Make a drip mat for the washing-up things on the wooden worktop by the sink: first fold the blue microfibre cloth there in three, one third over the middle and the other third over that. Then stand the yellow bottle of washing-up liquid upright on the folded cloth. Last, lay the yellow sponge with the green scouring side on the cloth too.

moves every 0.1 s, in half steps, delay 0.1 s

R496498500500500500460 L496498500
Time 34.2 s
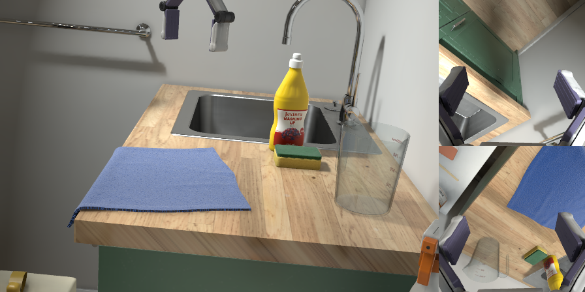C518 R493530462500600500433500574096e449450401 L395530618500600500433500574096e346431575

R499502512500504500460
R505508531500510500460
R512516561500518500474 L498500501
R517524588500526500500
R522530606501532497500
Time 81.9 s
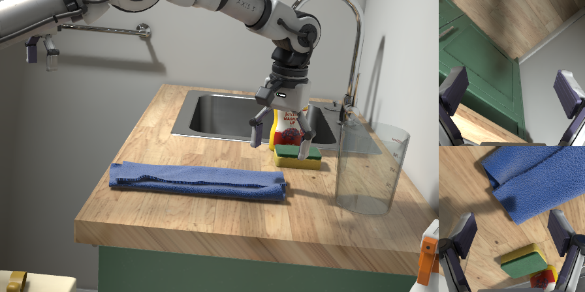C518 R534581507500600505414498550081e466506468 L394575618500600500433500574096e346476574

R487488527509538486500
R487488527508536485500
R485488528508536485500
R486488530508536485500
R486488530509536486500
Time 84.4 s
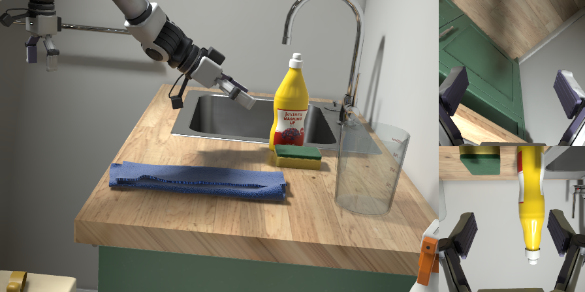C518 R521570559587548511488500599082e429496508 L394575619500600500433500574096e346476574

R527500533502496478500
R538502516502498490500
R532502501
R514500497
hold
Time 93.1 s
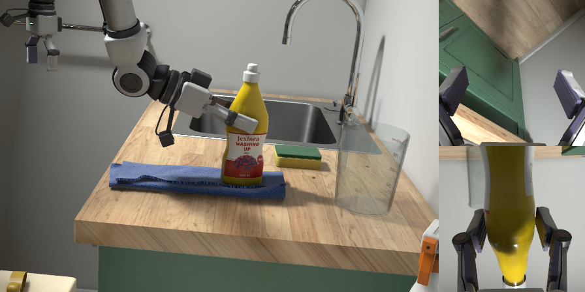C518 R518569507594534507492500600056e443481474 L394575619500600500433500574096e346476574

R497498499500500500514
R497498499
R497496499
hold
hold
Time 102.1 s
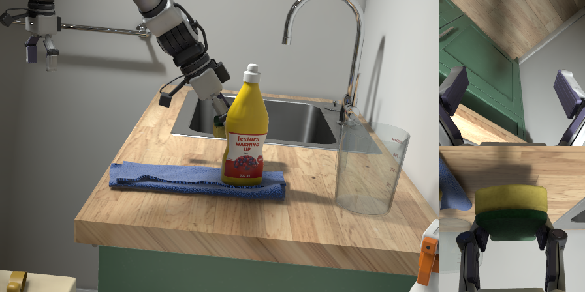C518 R512581540558581502497500600050e434488497 L394575619500600500433500574096e346476574

R387492453
R400498435
R418502414
R442508395
R462514386499502503500
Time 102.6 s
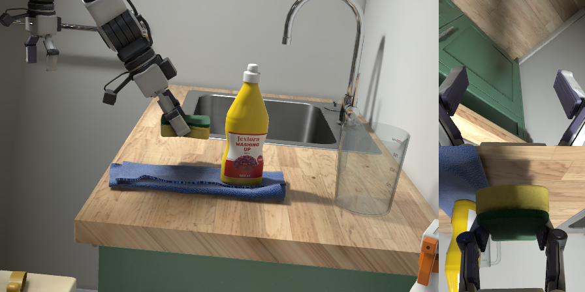C518 R487580528558581502496500600050e413476495 L394575619500600500433500574096e346476574

R478522399
R486530422
R491538453
R494546476
R495546491
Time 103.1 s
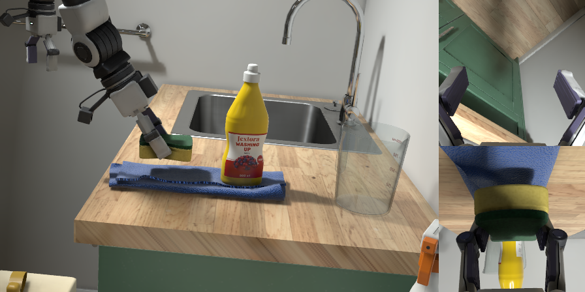C518 R481585507557582502496500600050e419471483 L394575618500600500433500574096e346476575

R495542496500502500500
R496526497
hold
R499500498
hold
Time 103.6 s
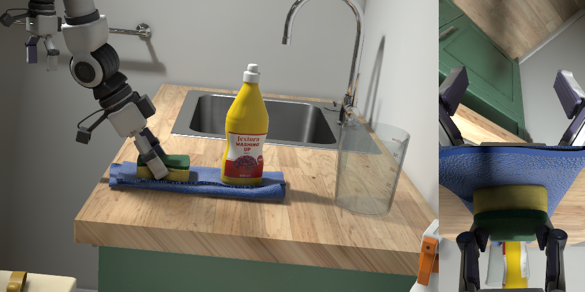C518 R481593506557582501498500600050e425476487 L394575619500600500433500574096e346476574

hold
hold
hold
R499502498
R501502497
hold
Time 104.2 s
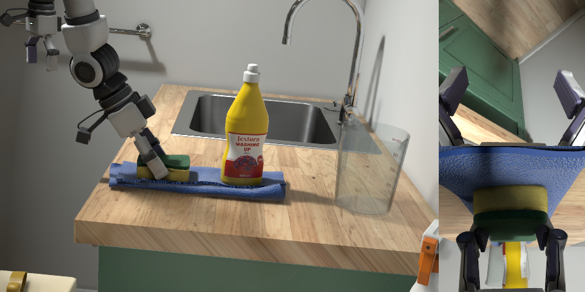C518 R481594506557582501497500600050e425476487 L394575619500600500433500574096e346476574

hold
hold
R499500498500500500512
hold
hold
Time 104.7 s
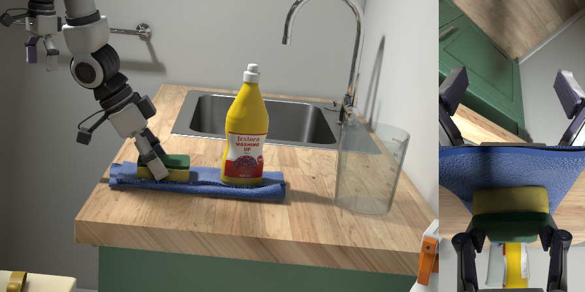C518 R481594506557582501498500600062e426476487 L394575619500600500433500574096e346476574

R497498499
R497498499500500500510
R497496499
hold
hold
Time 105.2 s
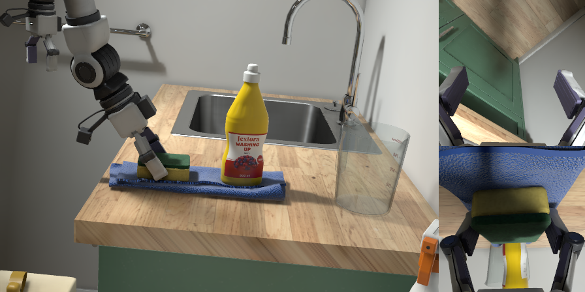C518 R481594506557582501498500600072e425476487 L394575619500600500433500574096e346476574

R496488497
R492470498
R487450498500500500513
R483440498
R483434498500500504500
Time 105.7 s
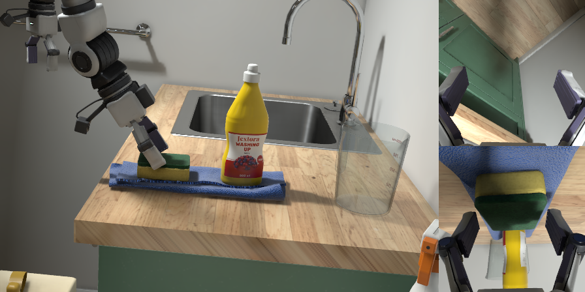C518 R480587506557582501497500600085e421473485 L394575619500600500433500574096e346476574

R483430498499500512500
R486426499499500516500
R483422498500500521500
R479414500500500525500
R479420500500500525500
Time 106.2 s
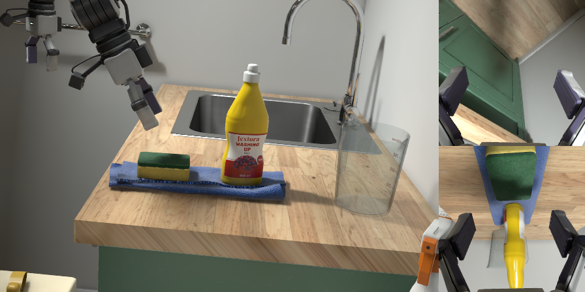C518 R476569506548588501498500600085e409464473 L394575619500600500433500574096e346476575

R482434500500500521500
R488462499499500512500
R495482498
hold
hold
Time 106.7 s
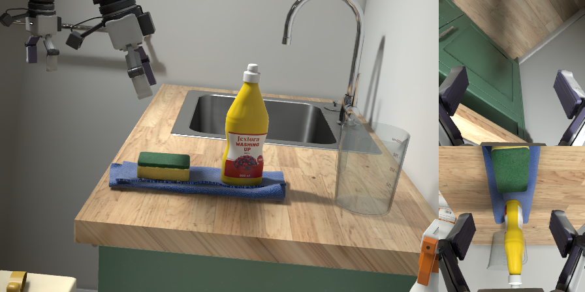C518 R473558506538593501497500600085e405460463 L394575619500600500433500574096e346476575

hold
hold
hold
hold
hold
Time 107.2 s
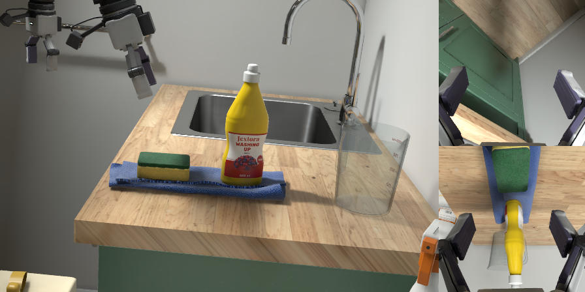C518 R473558506538593501497500600085e405460463 L394575619500600500433500574096e346476575

hold
hold
hold
hold
hold
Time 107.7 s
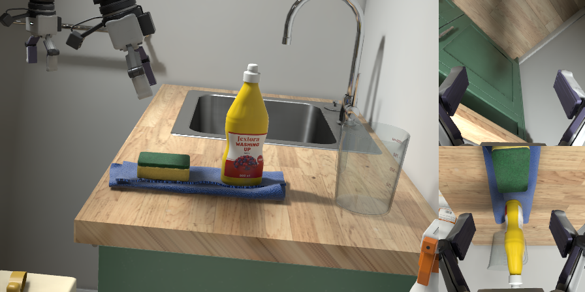C518 R473558506538593501497500600085e405460463 L394575619500600500433500574096e346476575

done
